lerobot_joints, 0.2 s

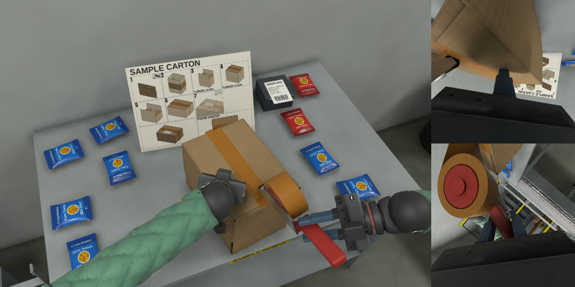R joints 30 44 -63 140 -148 39 140, 485 55 337, 35 86 -37, -62 -9 -78, 32. L joints 67 55 -94 121 32 -42 50, 716 139 249, 57 -43 -69, 61 80 1, 0. Torso joints 861. Base. Camera 240 385 1110, 55 -25 -80, -39 -92 2
{"right_j1.pos": 30.1, "right_j2.pos": 44.5, "right_j3.pos": -63.1, "right_j4.pos": 140.1, "right_j5.pos": -148.3, "right_j6.pos": 39.2, "right_j7.pos": 139.7, "right_grip.pos": 29, "left_j1.pos": 67.1, "left_j2.pos": 55.4, "left_j3.pos": -93.6, "left_j4.pos": 120.9, "left_j5.pos": 32.1, "left_j6.pos": -41.6, "left_j7.pos": 49.7, "left_grip.pos": 0, "t1.pos": 860.6, "forward.pos": 0.0, "left.pos": 0.0, "turn_left.pos": 0.0}

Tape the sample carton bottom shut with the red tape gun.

{"right_j1.pos": 31.4, "right_j2.pos": 44.3, "right_j3.pos": -63.1, "right_j4.pos": 140.4, "right_j5.pos": -145.9, "right_j6.pos": 41.5, "right_j7.pos": 141.9, "right_grip.pos": 0, "left_j1.pos": 67.1, "left_j2.pos": 55.3, "left_j3.pos": -93.9, "left_j4.pos": 120.7, "left_j5.pos": 32.5, "left_j6.pos": -41.8, "left_j7.pos": 49.6, "left_grip.pos": 0, "t1.pos": 859.5, "forward.pos": 0.1, "left.pos": 0.0, "turn_left.pos": 0.0}
